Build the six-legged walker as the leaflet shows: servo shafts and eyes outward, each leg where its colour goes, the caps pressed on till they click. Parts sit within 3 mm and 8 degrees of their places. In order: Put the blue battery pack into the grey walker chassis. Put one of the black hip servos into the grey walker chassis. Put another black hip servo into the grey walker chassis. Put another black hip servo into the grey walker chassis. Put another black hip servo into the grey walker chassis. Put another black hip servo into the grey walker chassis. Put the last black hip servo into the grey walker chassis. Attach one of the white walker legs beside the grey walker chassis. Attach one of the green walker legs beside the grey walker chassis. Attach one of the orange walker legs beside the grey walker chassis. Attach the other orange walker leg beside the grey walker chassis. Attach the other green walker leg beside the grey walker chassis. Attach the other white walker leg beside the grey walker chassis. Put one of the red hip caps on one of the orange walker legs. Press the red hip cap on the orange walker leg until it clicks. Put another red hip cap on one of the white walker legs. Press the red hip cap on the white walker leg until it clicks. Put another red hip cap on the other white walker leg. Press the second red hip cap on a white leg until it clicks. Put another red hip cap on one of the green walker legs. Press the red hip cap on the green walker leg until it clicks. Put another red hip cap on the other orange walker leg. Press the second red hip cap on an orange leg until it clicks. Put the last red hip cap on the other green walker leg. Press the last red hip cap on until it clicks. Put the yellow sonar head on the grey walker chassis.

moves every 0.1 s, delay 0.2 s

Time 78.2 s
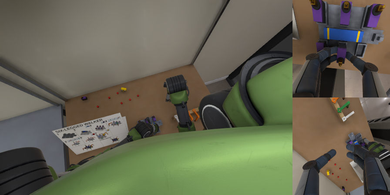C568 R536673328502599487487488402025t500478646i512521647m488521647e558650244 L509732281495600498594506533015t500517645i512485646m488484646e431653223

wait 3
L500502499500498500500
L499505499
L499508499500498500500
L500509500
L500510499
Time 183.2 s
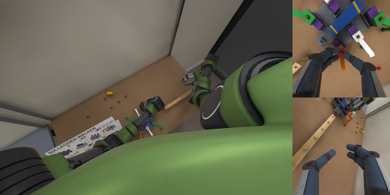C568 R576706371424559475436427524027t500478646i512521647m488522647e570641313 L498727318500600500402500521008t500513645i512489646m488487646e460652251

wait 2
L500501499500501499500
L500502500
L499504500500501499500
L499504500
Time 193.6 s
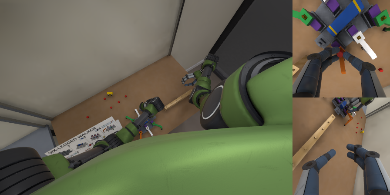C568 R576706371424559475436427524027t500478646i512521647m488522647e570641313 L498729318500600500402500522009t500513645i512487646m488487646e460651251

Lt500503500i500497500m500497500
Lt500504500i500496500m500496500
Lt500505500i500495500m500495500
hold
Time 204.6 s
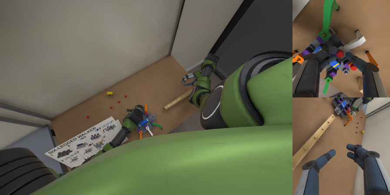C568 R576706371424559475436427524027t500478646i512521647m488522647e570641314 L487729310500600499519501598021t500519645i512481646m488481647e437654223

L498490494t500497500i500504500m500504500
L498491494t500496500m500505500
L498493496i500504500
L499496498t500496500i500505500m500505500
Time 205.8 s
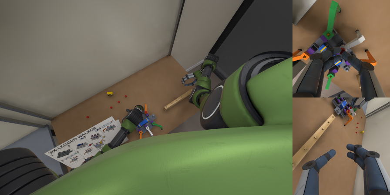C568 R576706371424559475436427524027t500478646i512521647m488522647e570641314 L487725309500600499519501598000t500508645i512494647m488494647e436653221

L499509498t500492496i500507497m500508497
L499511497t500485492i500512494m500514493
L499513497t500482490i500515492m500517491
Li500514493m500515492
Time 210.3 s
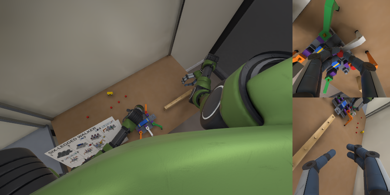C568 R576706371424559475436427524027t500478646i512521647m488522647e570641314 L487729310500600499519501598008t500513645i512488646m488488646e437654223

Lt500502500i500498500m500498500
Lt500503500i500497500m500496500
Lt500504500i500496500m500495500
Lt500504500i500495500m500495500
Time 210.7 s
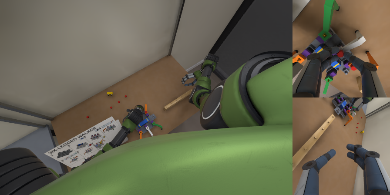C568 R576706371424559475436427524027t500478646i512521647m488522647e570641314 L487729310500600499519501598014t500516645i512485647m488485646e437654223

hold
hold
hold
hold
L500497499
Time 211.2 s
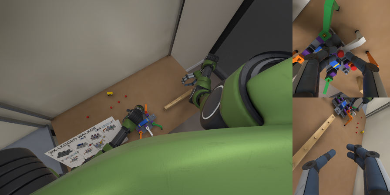C568 R576706371424559475436427524027t500478646i512521647m488522647e570641314 L487729310500600499519501598021t500520645i512481647m488481646e437654223

L500493499t500503500i500497500m500497500
L499485499
L499480499500499500500m500498500
L498477500499491498500i500499500
L497478501497482495500
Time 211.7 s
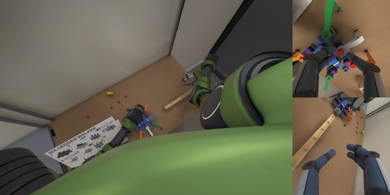C568 R576706371424559475436427524027t500478646i512521647m488522647e570641314 L487725310500600499518501598026t500522645i512479647m488479646e437654222

L494480503495470493500
L491483505494461491500
L486487508493453490500
L483490511493449489500
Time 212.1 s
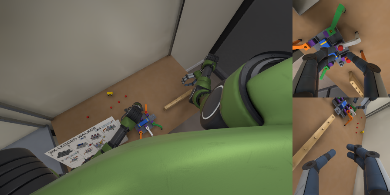C568 R576706371424559475436427524027t500478646i512521647m488522647e570641314 L485717311510599495482507598027t500523645i512478647m488479646e437654223

L480495513493446490500
L479499513493446490500
L477502513493445491500
L477504514494445492500
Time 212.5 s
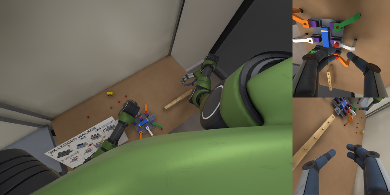C568 R576706371424559475436427524027t500478646i512521647m488522647e570641314 L478716316526597499429520567027t500523645i512478647m488479646e440654225

L476505514494445493500
L477506515494445493500
L476506515493445493500
L477507515493445493500
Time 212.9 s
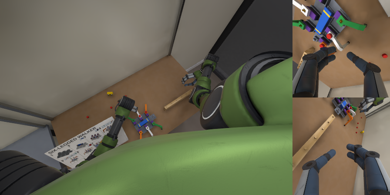C568 R576706371424559475436427524027t500478646i512521647m488522647e570641314 L471718321532594511405532508027t500523645i512478647m488479646e443655230

L476507514493445494500
L477507515493445494500
L477507515493445494500
L477506515492445494500
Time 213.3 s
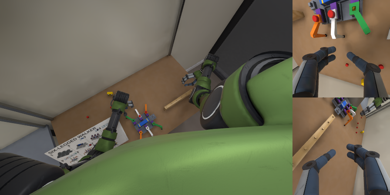C568 R576706371424559475436427524027t500478646i512521647m488522647e570641313 L464720326529593523420537453027t500523645i512478647m488479646e445655237

L477506515492445495500
L477506516491445495500
L477506516491446495500
L477507516490446495500
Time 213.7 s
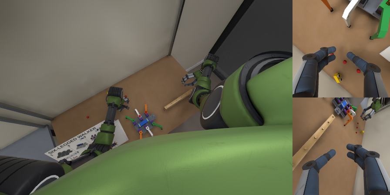C568 R576706371424559475436427524027t500478646i512521647m488522647e570641313 L456723332518594530470534411027t500523645i512478647m488479646e445654245

L477507516490445495500
L477507516489445496500
L477508515489445496500
L478509515489446495500
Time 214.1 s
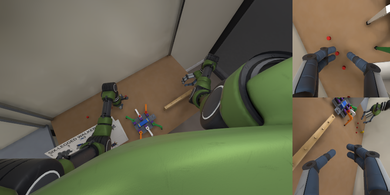C568 R576706371424559475436427524027t500478646i512521647m488522647e570641313 L447726339503597524541521411027t500523645i512478647m488479646e443652254

L480512513489446495500
L482514512488446495500
L486518509489451495500
L490519506490456495500
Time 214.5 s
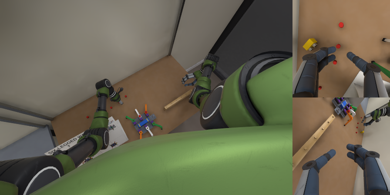C568 R576706371424559475436427524027t500478646i512521647m488522647e570641313 L440730343497599510588507452027t500523645i512478647m488479646e440650263

L493518503493465496500
L496516501495474498500
L497516500497485499500
L499516499
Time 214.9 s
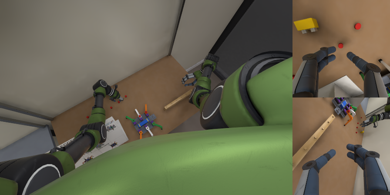C568 R576706371424559475436427524027t500478646i512521647m488522647e570641313 L438737345499600500600501491027t500523645i512478647m488479646e437648267

L499513498
L500509499
L500505499
hold
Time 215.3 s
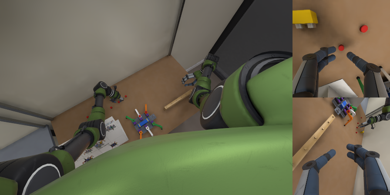C568 R576706371424559475436427524027t500478646i512521647m488522647e570641313 L438741344500600499600500494027t500523645i512478647m488479646e436647270

hold
L499500498
hold
hold
hold
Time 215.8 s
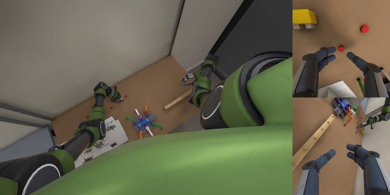C568 R576706371424559475436427524027t500478646i512521647m488522647e570641313 L438742344500600499600500494027t500523645i512478647m488479646e436646271

L500501500501499500500
L501504501
L501508501
L500510500501500500500
L500511499
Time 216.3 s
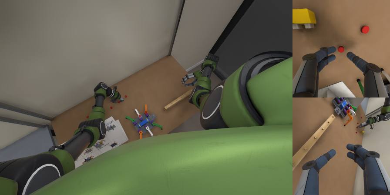C568 R576706371424559475436427524027t500478646i512521647m488522647e570641313 L438743345500600500600500495027t500523645i512478647m488479646e436646272

L499510499t500497500i500504500m500504500
L499508499t500496500i500505500m500505500
L499506499t500496500i500505500
Lt500496500i500505500m500505500
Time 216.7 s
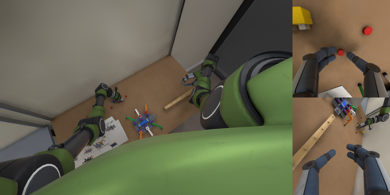C568 R576706371424559475436427524027t500478646i512521647m488522647e570641313 L438747345500600500600500494022t500520645i512481647m488481646e436645274

Lt500496500i500505500m500505500
Lt500496500i500505500m500505500
Lt500496500i500505500m500505500
Lt500498500i500505500m500505500
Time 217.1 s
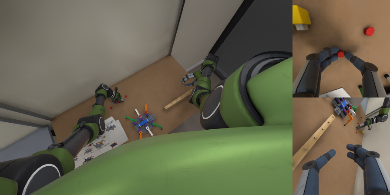C568 R576706371424559475436427524027t500478646i512521647m488522647e570641313 L438748345500600500600500494011t500516645i512487647m488487647e435644275

L500499498t500499500i500501500m500501500
L500497498t500497499i500503499m500503499
L500494498t500493497i500505497m500505497
L500487499t500491496i500507497m500507497
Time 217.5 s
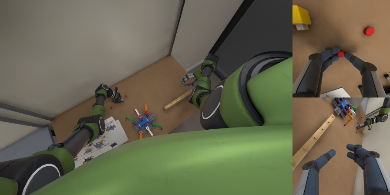C568 R576706371424559475436427524027t500478646i512521647m488522647e570641313 L438748345500600500600500494010t500516646i512488647m488488647e436644275

L500480498i500506497
L503473496498501500500t500492497i500505498
L508469492496502501500
L518466483494503501500
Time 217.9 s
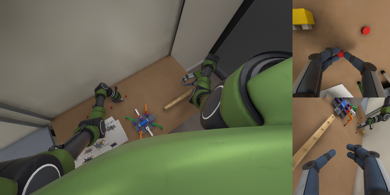C568 R576706371424559475436427524027t500478646i512521647m488522647e570641313 L439741345499600499600500494008t500514645i512489646m488488647e437647270

L529465473494504502500m500507497
L540467462496504502500
L546469454498504501500
L550473449499503500500
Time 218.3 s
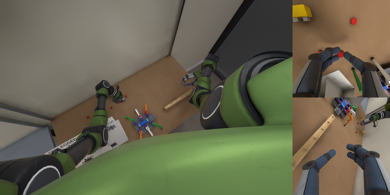C568 R576706371424559475436427524027t500478646i512521647m488522647e570641313 L449729335497600494599502489008t500514645i512489646m488488646e441651259

R499499498500500500500 L551476447500503500500
L552479447500502499500
L554482447501502499500
L555485448501502498500
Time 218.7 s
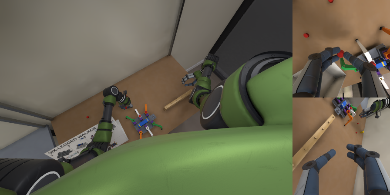C568 R576706371423559475436427524027t500478646i512521647m488522647e570641314 L467721319496600494599503486008t500514645i512489646m488488646e445654241

L556488448502503498500
L556491448502502497500
L556495448503502497500
L550501452502502497500
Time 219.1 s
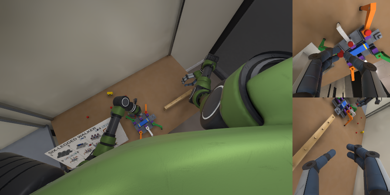C568 R576706371423559474436427524027t500478646i512521647m488522647e570641314 L487716301497600497599502484008t500514645i512489646m488488646e442654226

L543507458502502497500
L531514470502501497500
L520519479502500498500
L509521489
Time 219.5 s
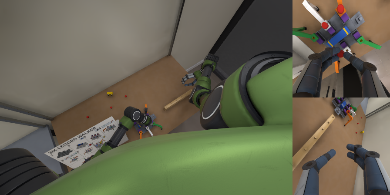C568 R576706371423559475436427524027t500478646i512521647m488522647e570641314 L500718290499600499598501482008t500514645i512489646m488488646e436653221

L503519495
L500515498
L500510499
L500505499
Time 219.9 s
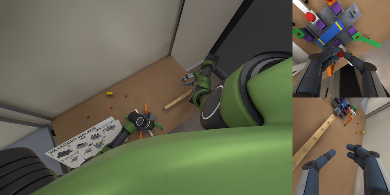C568 R576706371423559475436427524027t500478646i512521647m488522647e570641314 L503725287500600500598500482008t500514645i512489646m488488646e435653221

L500503499
hold
hold
hold
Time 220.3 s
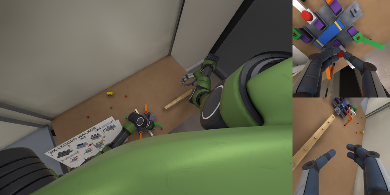C568 R576706371423559475436427524027t500478646i512521647m488522647e570641314 L503727287500600500598500482008t500514645i512490646m488488646e435653222

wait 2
L499501498500501501500
L499503497
L499505497
L499505498
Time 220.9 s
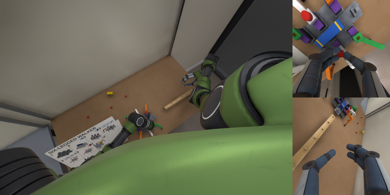C568 R576706371423559475436427524027t500478646i512521647m488522647e570641314 L503727287499600500598501482007t500514645i512490646m488488646e436653222

L499505499
L499504499
L500503499
hold
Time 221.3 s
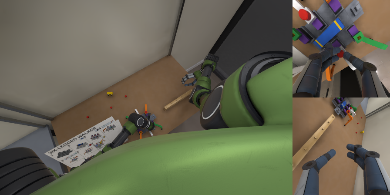C568 R576706371423559475436427524027t500478646i512521647m488522647e570641314 L503729287499600500598501481007t500514645i512490646m488488646e436653222

hold
hold
Lt500496499i500502500m500504499
Lt500499500i500501500m500501500
Lt500502500i500499500m500498500
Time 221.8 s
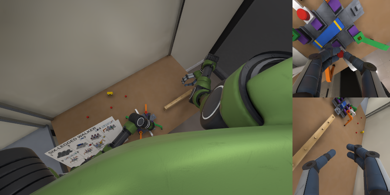C568 R576706371423559475436427524027t500478646i512521647m488522647e570641314 L503729287499600500598501481008t500514645i512490646m488488646e436654222

L499501498t500503500i500497500m500497500
Lt500504500i500496500m500496500
Li500496500
Lt500501500
